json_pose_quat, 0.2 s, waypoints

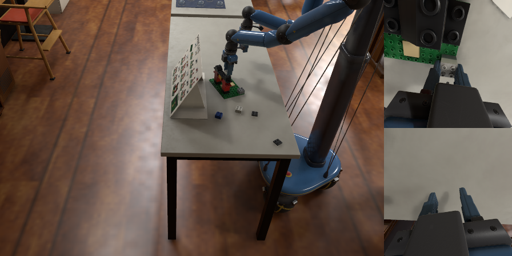R 394 -315 98, 0 0 -100, 25 -97 0, 46. L 499 -137 45, 0 0 -100, 38 -92 0, 30. Base. Camera 777 1619 1203, -4 -74 -67, -100 2 4
{"right": {"position": [0.394, -0.315, 0.098], "rotation": [0.001, -0.992, -0.125, 0.001], "gripper": 0.046}, "left": {"position": [0.499, -0.137, 0.045], "rotation": [0.001, 0.981, 0.195, 0.002], "gripper": 0.030}, "base": [0.000, 0.000, 0.000]}

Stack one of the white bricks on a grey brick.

{"right": {"position": [0.395, -0.316, 0.097]}, "left": {"position": [0.499, -0.137, 0.034], "rotation": [0.001, 0.981, 0.195, 0.001], "gripper": 0.000}}
